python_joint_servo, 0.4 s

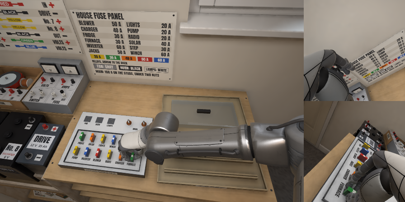R joints 63 51 -94 109 77 -23 -14, 539 -83 54, -1 6 -100, 11 99 6, 6, tips 16 37 134, 27 59 136, 6 59 136, -11 46 60. L joints 98 41 -48 93 69 -105 66, 688 69 619, 0 0 -100, -100 0 0, 104, tips 9 10 133, 25 -112 135, 7 -113 135, -11 -113 131. Torso joints 835. Base. Camera 257 -187 711, 65 4 -76, 2 -100 -3
right.servo_j([1.108, 0.893, -1.647, 1.911, 1.340, -0.410, -0.244])
right.gripper.move(0.006)
right.move_thumb(0.016, 0.037, 0.134)
right.move_index(0.027, 0.059, 0.136)
right.move_middle(0.006, 0.059, 0.136)
right.move_ring(-0.011, 0.046, 0.060)
left.servo_j([1.706, 0.719, -0.843, 1.632, 1.208, -1.841, 1.145])
left.gripper.move(0.104)
left.move_thumb(0.009, 0.010, 0.133)
left.move_index(0.025, -0.112, 0.135)
left.move_middle(0.007, -0.113, 0.135)
left.move_ring(-0.011, -0.113, 0.131)
torso.move(0.835)
base.move(0.000, 0.000, 0.000)

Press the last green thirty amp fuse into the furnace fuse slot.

right.servo_j([1.127, 0.913, -1.636, 1.943, 1.343, -0.427, -0.226])
right.gripper.move(0.017)
right.move_thumb(0.015, 0.031, 0.134)
right.move_index(0.027, 0.068, 0.135)
right.move_middle(0.006, 0.068, 0.135)
right.move_ring(-0.011, 0.045, 0.063)
